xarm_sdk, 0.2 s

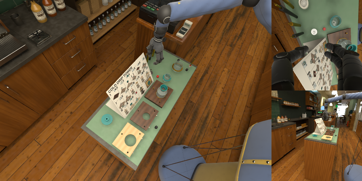R 840 -353 1091, -2 1 -100, -94 34 2, 53, tips 0 -38 176, 15 38 178, -15 37 178. Base. Camera 593 352 1910, 21 -43 -88, -82 -56 8
arm.set_servo_cartesian([839.6, -353.3, 1090.6, 179.0, 0.2, -109.7])
arm.set_gripper_position(297)
arm.move_thumb(0.0, -38.1, 176.0)
arm.move_index(15.2, 38.0, 177.6)
arm.move_middle(-15.2, 37.1, 177.8)
base.move(0.0, 0.0, 0.0)

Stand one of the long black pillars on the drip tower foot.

arm.set_servo_cartesian([878.0, -374.7, 1109.1, 179.8, -0.2, -101.8])
arm.set_gripper_position(265)
arm.move_thumb(0.0, -36.3, 175.9)
arm.move_index(15.2, 35.6, 178.2)
arm.move_middle(-15.2, 34.9, 177.7)
